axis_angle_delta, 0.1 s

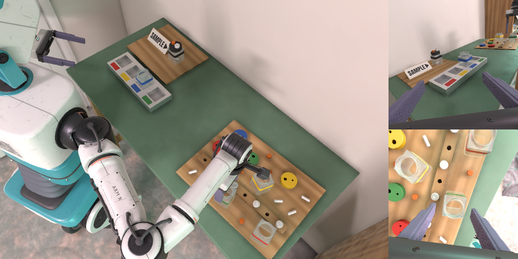R 161 -581 106, 0 1 -100, -98 18 0, 78. L 444 202 118, 33 -92 -21, -94 -33 0, 128. Base. Camera -199 -640 996, 48 23 -84, 43 -90 0

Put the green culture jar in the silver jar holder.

right position: -0.2 -0.2 -2.5; rotation: -0.90 0.32 -0.28 0.3
left position: 0.0 0.0 0.0
base: 0.0 0.0 0.0
